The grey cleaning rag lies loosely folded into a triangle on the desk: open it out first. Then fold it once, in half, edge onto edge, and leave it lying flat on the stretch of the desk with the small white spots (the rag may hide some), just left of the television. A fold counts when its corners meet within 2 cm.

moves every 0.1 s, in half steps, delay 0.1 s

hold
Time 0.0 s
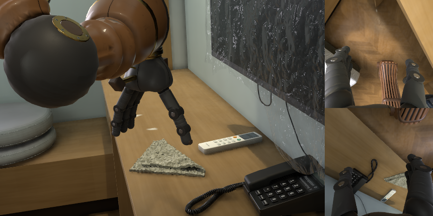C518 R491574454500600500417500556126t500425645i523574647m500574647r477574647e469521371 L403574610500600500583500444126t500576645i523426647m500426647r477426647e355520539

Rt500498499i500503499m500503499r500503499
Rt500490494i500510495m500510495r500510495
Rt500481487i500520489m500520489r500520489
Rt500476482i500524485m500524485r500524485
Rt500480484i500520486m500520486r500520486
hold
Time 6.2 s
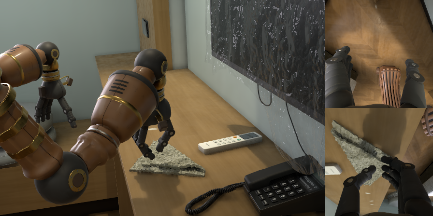C518 R487611518495598520407503463012t500484645i523514647m500514647r477514647e447590440 L403620610500600500583500444126t500576645i523426647m500426647r477426647e355566539

R469532535502500502500
R473534530
R484532519500500502500
R493526509
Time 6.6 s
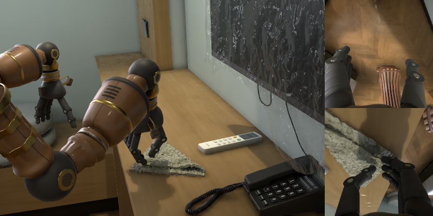C518 R481618524493597521407502463012t500484645i523514647m500514647r477514647e441591445 L403620610500600500583500444126t500576645i523426647m500426647r477426647e355566539

R498516502
R500508498
hold
R498504498500496500500
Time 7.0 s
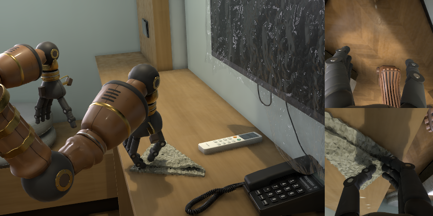C518 R481620525493597521407501463012t500484645i523513646m500514647r477514647e439591445 L403620610500600500583500444126t500576645i523426647m500426647r477426647e355566539

R494504495500492500500i500501501
R488504495500490500500
R485504493500486500500t500500499
R485504493500484500500i500504502
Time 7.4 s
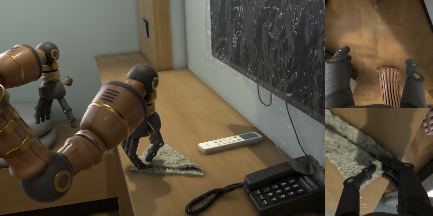C518 R479620525492597521410501457012t500484645i523511645m500514647r477514647e439591445 L403620610500600500583500444126t500576645i523426647m500426647r477426647e355566539

R485504493500484502500
R483504492500484502500i500505502
R483504492500484500500i500506502
R483504492500484500500t500501500i500507503
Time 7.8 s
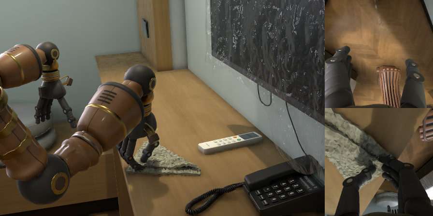C518 R476621523489597520416501446012t500484644i523511645m500514647r477514647e437592445 L403620610500600500583500444126t500576645i523426647m500426647r477426647e355566539

R483504492500484502500
R483504492500484502500i500508503
R483504492500484500500i500508503
R487504493500486500500t500500501i500508503
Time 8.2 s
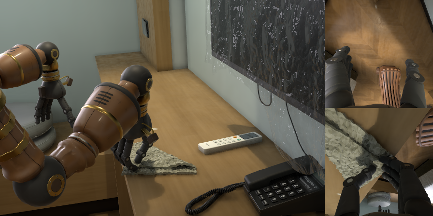C518 R473620522487597518423501436012t500485644i523512646m500514647r477514647e435592444 L403620610500600500583500444126t500576645i523426647m500426647r477426647e355566539

R491504493500490502500i500508503
Ri500508503
Ri500508503
Ri500509503
R496506498
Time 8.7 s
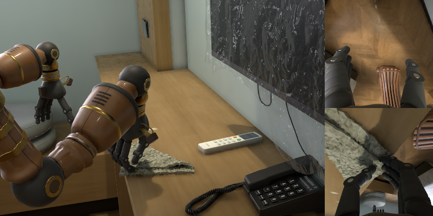C518 R471620521486597518427501432012t500484645i523513647m500514647r477514647e434593444 L403620610500600500583500444126t500576645i523426647m500426647r477426647e355566539

R498506498t500496500i500513502m500504500r500504500
R509506507t500486499i500523501m500512500r500512500
R520506518498500502500t500475499i500532500m500519500r500519500
R524506522t500465497i500539498m500525500r500525500
R524506520t500458495i500547494m500528500r500528500
